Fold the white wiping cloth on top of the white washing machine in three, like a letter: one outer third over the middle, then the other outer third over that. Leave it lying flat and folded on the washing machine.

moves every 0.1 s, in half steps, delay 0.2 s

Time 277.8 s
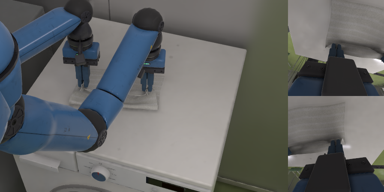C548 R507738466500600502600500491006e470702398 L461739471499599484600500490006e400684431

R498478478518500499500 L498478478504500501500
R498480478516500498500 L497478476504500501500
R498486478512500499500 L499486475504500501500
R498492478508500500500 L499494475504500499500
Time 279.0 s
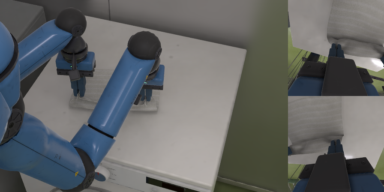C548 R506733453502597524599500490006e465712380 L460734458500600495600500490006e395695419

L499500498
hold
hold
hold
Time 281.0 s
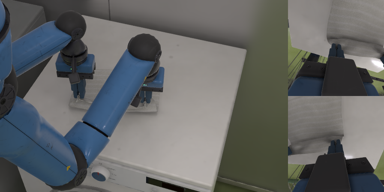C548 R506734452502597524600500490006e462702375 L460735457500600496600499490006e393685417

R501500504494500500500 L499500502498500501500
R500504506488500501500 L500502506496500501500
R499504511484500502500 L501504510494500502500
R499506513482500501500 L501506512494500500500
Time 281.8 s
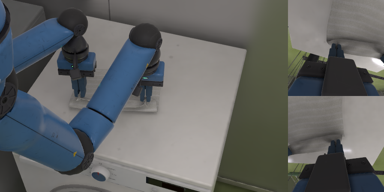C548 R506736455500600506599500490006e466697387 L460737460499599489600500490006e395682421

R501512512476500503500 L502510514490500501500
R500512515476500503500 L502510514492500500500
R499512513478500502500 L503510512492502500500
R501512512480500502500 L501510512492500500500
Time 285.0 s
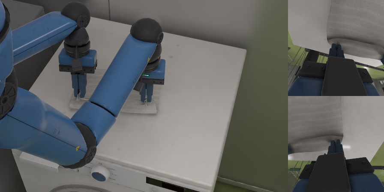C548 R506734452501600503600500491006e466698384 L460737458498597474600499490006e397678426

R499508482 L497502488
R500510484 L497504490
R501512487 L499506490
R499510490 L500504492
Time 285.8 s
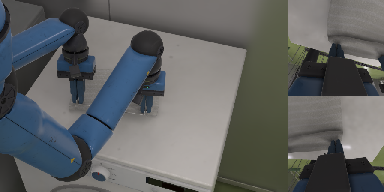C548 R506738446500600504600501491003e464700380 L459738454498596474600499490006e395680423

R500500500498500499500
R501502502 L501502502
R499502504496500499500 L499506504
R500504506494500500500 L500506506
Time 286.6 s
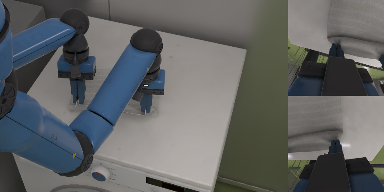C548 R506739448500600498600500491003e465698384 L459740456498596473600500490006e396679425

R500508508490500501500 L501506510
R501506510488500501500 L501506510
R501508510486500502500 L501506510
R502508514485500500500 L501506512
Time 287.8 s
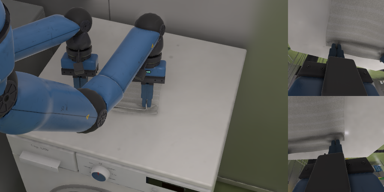C548 R507744456497595470600500490003e472685403 L460744463498596473600500490006e400671431

R501500510496500501500 L501500510
R500500508496500501500 L500498508
R500498508496500499500 L502498506
L501498504
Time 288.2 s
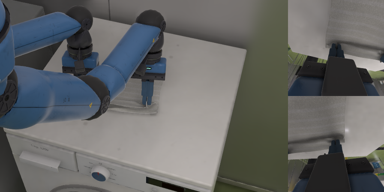C548 R507744459496594466600500490003e474681408 L460745465498596473600500490006e401667433

R500498500500500500500
R499500498
hold
R500500500500500500512 L499500498498500501509
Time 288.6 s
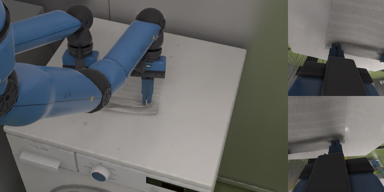C548 R507744459497593464600500490003e474680409 L460744466498596473600500490006e402666433

hold
hold
hold
hold
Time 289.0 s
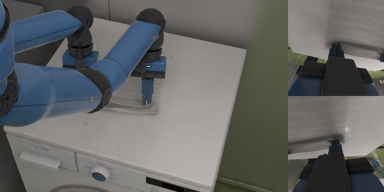C548 R507744459496593464600500490003e474680409 L460745466497596472600500490006e402665434

hold
L500498500502500499500
R499498504504500499500 L501498504504500499500
R500498508506500500500 L500500508506500500500
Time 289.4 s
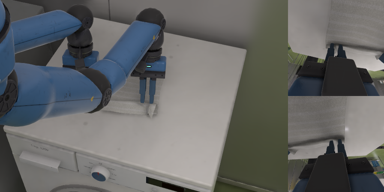C548 R507744459496593464600500490015e474680409 L460745466498596472600500490015e402665434

R501500512508500500500 L501500510508500500500
R504500513510500499500 L499500513508500500500
R502500516512500499500 L500500515510500499500
R503500518514500498504 L500500516512500499504
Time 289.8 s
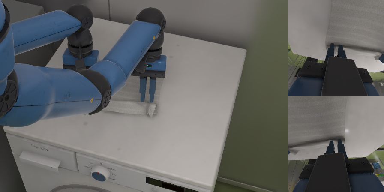C548 R507744461497595469600500490015e474681408 L460745468498597477600500490015e401668433

R503502518514500498500 L499502517512500499500
R505502519514500498508 L499500519512500499508
R506500521516500498500 L498500521514500498500
R504498522516500500504 L497500519514500498504
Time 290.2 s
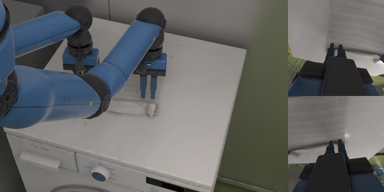C548 R508745465498597478600500490019e473682407 L460745471499599484600500490015e400670431

R503498520515500500500 L497500519514500498500
R505498519514500498505 L500498521512500499505
R505496519514500498500 L500496521512500499500
R503492518514500498500 L499492519512500499500
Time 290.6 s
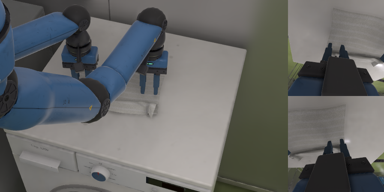C548 R509744470499599489600500490027e473684405 L460745476500600495600500490027e398673430

R505490517514500498500 L499492517510500499500
R504490515512500499500 L500490515510500499500
R504490513510500499500 L499490513510500499500
R503492510508500500500 L499492511506500500500
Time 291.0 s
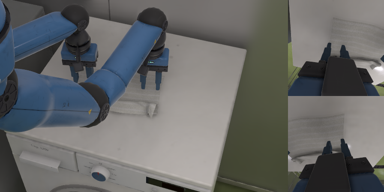C548 R510743474500600501600500490032e473685403 L460743481501600504600500490032e397675429

R502494506
L499498502502500499500
hold
hold
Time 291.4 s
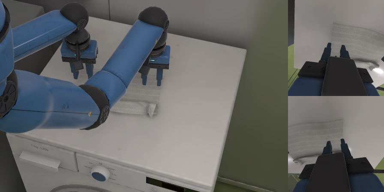C548 R511742476500600505600500490032e473686403 L460742483501600508600500490032e397675428

R498496492502500499504 L502494493502500499504
R500494485504500499500 L502492485
R501492481506500500500 L500492479504500499500
R500492477508500500500 L499494475506500500500
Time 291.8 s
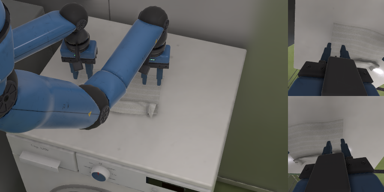C548 R511741476500600506600500490032e473686402 L460742482501600509600500490032e396677427

R497494474510500499500 L500494469506500500500
R496494472510500499500 L498494465506500500500
R496494470508500498500 L498496463506500500500
R497496466508500498500 L498498463506500500500
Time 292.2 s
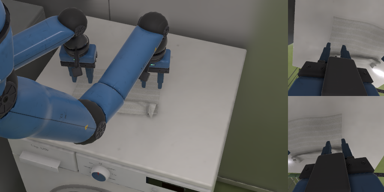C548 R511740471501599512600500490036e471691395 L460740477501599513600500490036e394682422

R496500464508500500500 L497500461506500498500
R495502462508500500500 L497502461508500498500
R495504462506500500500 L497504461508500500500
R497504461506500500500 L495506462506500500500
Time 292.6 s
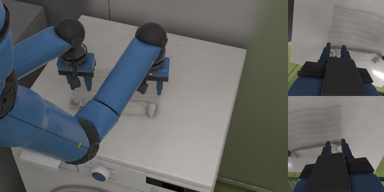C548 R510739464502598519600500490036e467697386 L460740469502598518600500490036e391687416

R498506463506500498500 L496506464504500501500
R497508468504500499500 L497508468504500499500
R496506472504500501500 L499506473504500499500
R497504476 L498506480504500499500
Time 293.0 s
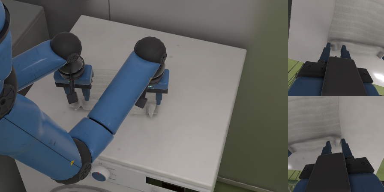C548 R509740455502597524600500490036e463701377 L459741460502597523600500490036e387692409

R498502486 L501502487
hold
R500500500
hold
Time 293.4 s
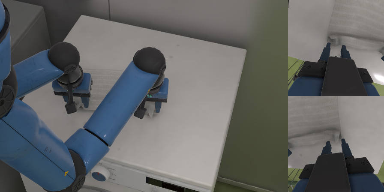C548 R509741450502597526600500490036e461703373 L459742456503597526600499490036e385694406

hold
R500502500 L499502498
R499506498 L499504498
R499512496498500499500 L499510498498500501500
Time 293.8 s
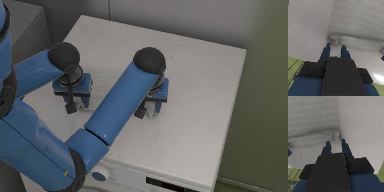C548 R509741450502597525600500490036e461703373 L459742456503597525600499490036e385694406

R499516496496500499500 L499514496496500501500
R497518497496500501500 L499518496496500501500
R497520497496500501500 L499520498496500501500
R499520496 L499518498496500501500
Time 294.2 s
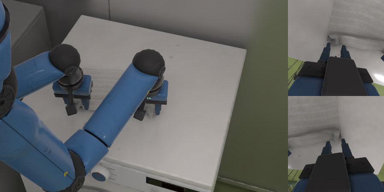C548 R509744450502597524600500490036e461703373 L459744455503597524600500490036e385694406

R501516498498500501500 L499516496
R501510498498500501500 L499512496498500499500
R499506498498500499500 L499508496
hold
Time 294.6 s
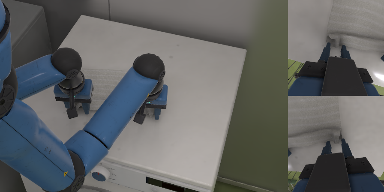C548 R508748449502598522600500490036e461703373 L459748455502598522600500490036e386694407

hold
hold
R500498500500500500494 L502500499500500500494
hold
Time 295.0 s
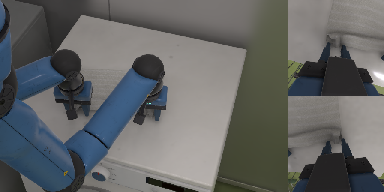C548 R508749449502598521600500491036e461703373 L458749454503598521600500490036e385694406

L500498500
R500500500500500500505 L500498500500500500504
hold
hold
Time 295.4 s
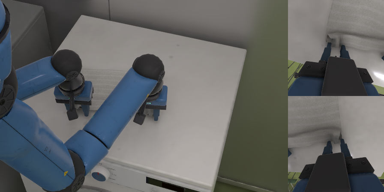C548 R508749449502598521600500491030e461703373 L459749454503598521600500490030e386694407

hold
hold
hold
hold
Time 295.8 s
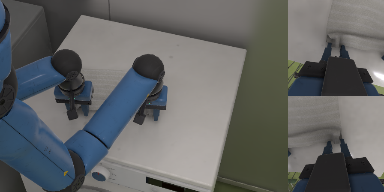C548 R509749449502598521600500491030e461703373 L459749454502598521600500490030e386694407

R498500501500500500494 L500500500500500500494
hold
hold
R499500498500500500504 L500498500
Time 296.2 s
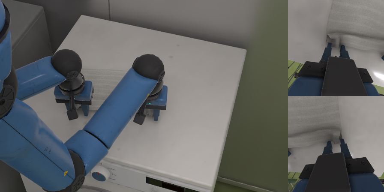C548 R508749449502598521600500490030e461703373 L459749454502598521600500490030e386694407

hold
R500498500
hold
hold
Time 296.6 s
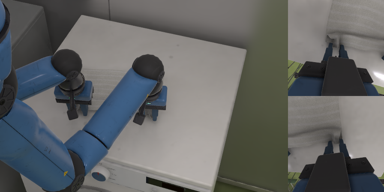C548 R508749449502598521600500491024e461703373 L459749454502598521600500490024e386693407

hold
hold
hold
hold
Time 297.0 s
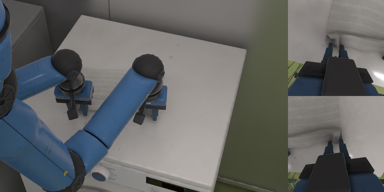C548 R508749449502598521600500490024e461703373 L459749454502598521600500490024e386693407

hold
hold
hold
hold
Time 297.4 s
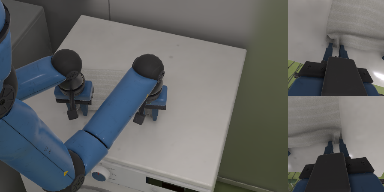C548 R508749449502598521600500490024e461703373 L459749454502598521600500490024e386693407

hold
hold
hold
hold
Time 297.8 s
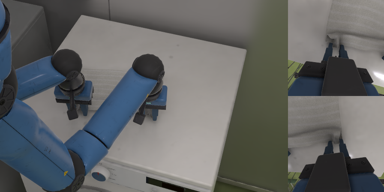C548 R508749449502598521600500491024e461703373 L459749454502598521600500490024e386693407

hold
hold
hold
hold
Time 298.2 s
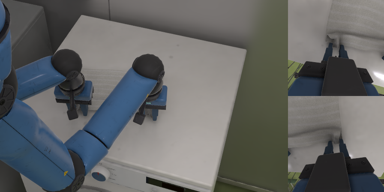C548 R508749449502598521600500491024e461703373 L459749454502598521600500490024e386693407

hold
hold
hold
hold
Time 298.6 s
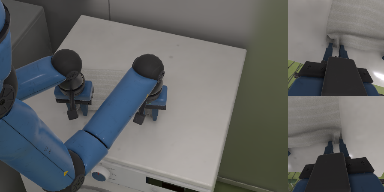C548 R508749449502598521600500491024e461703373 L459749454502598521600500490024e386693407

hold
hold
hold
hold
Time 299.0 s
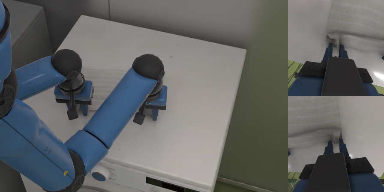C548 R508749449502598521600500491024e461703373 L459749454502598521600500490024e386693407

hold
hold
hold
hold
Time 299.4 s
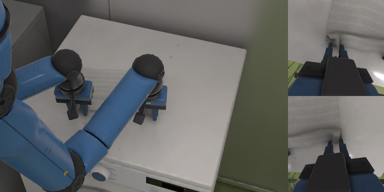C548 R508749449502598521600500490024e461703373 L459749454502598521600500490024e386693407

hold
hold
hold
hold
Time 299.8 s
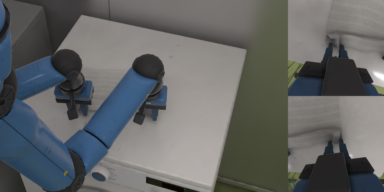C548 R508749449502598521600500490024e461703373 L459749454502598521600500490024e386693407

hold
hold
hold
hold
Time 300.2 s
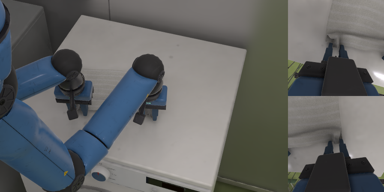C548 R508749449502598521600500491024e461703373 L459749454502598521600500490024e386693407

hold
hold
hold
hold
